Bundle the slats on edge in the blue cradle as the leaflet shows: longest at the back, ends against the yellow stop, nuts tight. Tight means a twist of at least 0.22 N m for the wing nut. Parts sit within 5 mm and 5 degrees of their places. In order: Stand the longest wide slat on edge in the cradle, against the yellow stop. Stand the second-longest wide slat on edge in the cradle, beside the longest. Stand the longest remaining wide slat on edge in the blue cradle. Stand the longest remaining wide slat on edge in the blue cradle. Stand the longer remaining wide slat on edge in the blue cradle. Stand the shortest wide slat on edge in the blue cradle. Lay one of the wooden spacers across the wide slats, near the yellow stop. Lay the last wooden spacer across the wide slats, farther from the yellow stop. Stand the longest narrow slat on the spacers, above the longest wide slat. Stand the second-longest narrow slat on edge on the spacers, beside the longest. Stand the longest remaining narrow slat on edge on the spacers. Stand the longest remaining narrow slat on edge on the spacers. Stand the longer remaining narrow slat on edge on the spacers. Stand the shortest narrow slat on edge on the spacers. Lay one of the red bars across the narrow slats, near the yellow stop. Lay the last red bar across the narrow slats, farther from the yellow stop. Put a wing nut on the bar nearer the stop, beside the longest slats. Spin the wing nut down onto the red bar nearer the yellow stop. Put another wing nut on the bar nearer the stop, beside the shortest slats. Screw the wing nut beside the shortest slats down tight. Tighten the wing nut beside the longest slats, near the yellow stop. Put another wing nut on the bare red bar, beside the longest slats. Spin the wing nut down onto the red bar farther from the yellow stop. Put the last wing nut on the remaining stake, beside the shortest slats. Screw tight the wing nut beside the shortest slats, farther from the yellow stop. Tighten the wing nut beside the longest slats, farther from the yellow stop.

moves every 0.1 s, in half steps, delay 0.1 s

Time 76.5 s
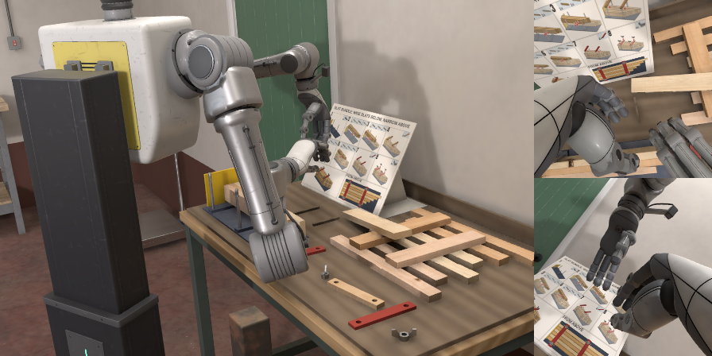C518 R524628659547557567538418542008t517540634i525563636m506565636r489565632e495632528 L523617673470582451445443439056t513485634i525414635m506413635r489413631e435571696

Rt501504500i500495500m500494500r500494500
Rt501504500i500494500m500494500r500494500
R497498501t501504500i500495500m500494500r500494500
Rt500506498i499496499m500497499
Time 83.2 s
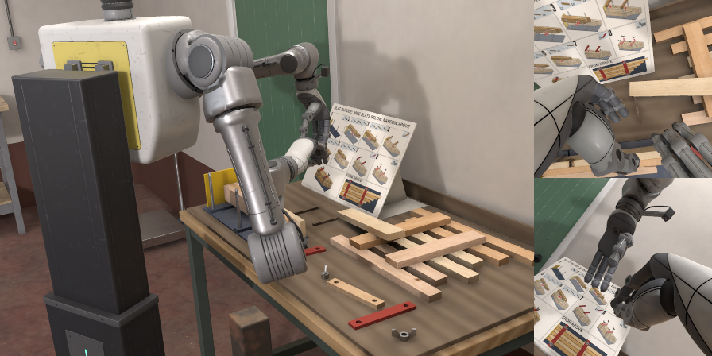C518 R522626656547557567539418542007t517543633i526565636m507566635r489569632e494631526 L523617674470582451445443439056t513485634i525414635m506413635r489413631e435571696

R497488486497504505500t496473501i499520499m500520500
R517496496491508511500r500509499
R541502502484514518500e507512535
R563506504476520527500e526512554
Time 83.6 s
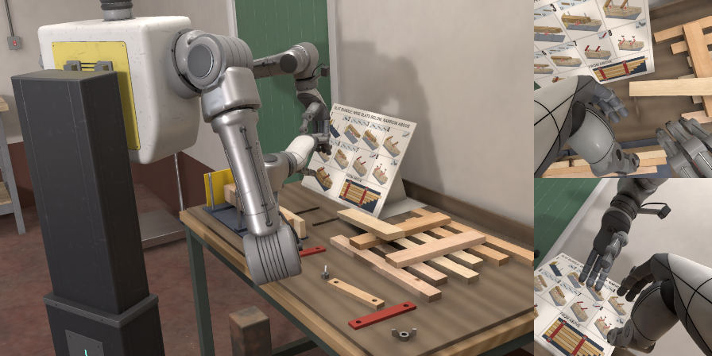C518 R526625655546564561547424545053t513516634i525585635m507586635r489584631e493632528 L522617673470582451445443439056t513485634i525414635m506413635r489413631e435571696

R576510503469524535500e539510569
R580512500465524537500e548506582
R577514486466526540500e550502578
R573518470468528544500e546498566
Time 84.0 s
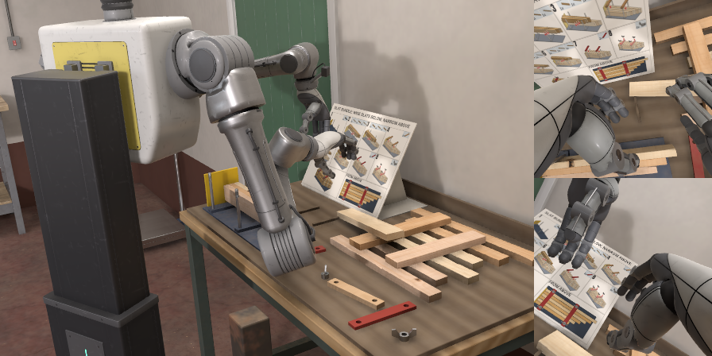C518 R542630654534586538572450549054t513516634i525585635m507586635r489586631e502634541 L523617674470582451445443439056t513485634i525414635m506413635r489413631e435571696

R570536456472528546500
R567558452474526545500
R565570453476524542500
R556570459480522537500
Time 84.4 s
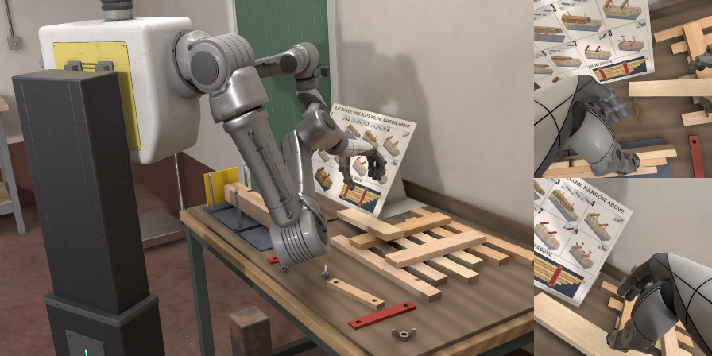C518 R556642644508598517590486541054t513516634i525585635m507586635r489586631e507633548 L522617673470582451445443439056t513485634i525414635m506413635r489413631e435571696

R539558472487516525500
R519544484493510512500
R505526492
R498510496499502502500
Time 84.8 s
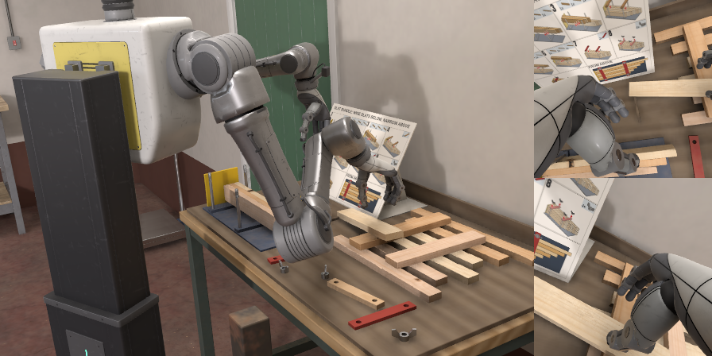C518 R561652640496599510594500534054t513516634i525585635m507586635r489586631e507633549 L523617674470582451445443439056t513485634i525414635m506413635r489413631e434571696

hold
hold
hold
hold
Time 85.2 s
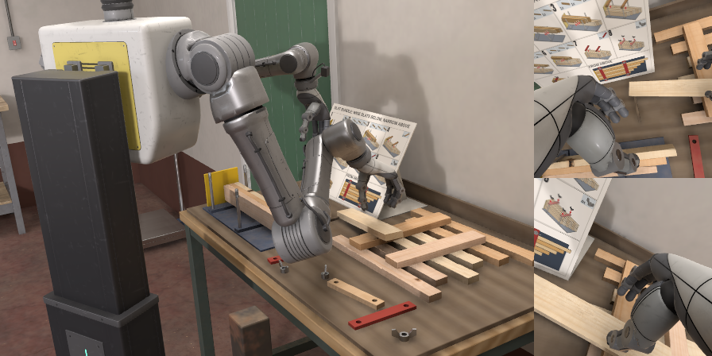C518 R561652640496599510594501533054t513516634i525585635m507586635r489586631e507633549 L523617674470582451445443439056t513485634i525414635m506413635r489413631e435571696

hold
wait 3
R487512506498502499500e498502503
R476526511499504497500
R471534513499504497500
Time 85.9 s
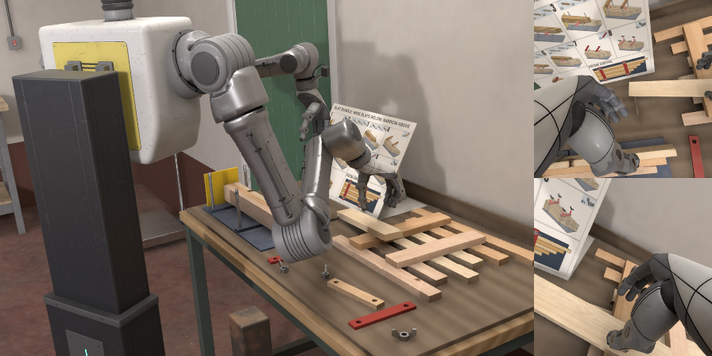C518 R560654640496599510595500533054t513516634i525585635m507586635r489586631e506633549 L523617673470582451445443439056t513485634i525414635m506413635r489413631e435571696

R475534510500504500500
R484530507
R492524502
R497520498
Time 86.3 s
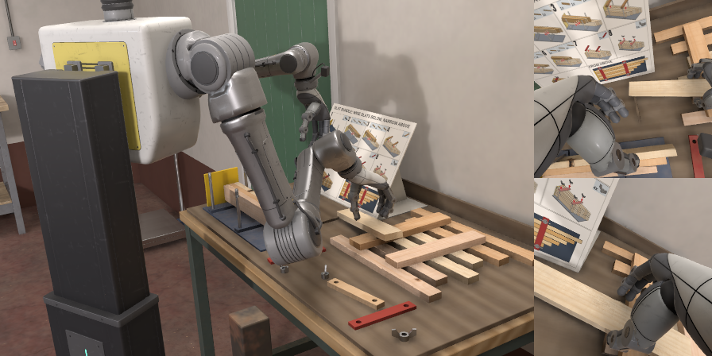C518 R556661642497599510595500530054t513516634i525585635m507586635r489586631e502635550 L522617674470582451445443439056t513485634i525414635m506413635r489413631e435571696

R498518499
R498510499
hold
hold
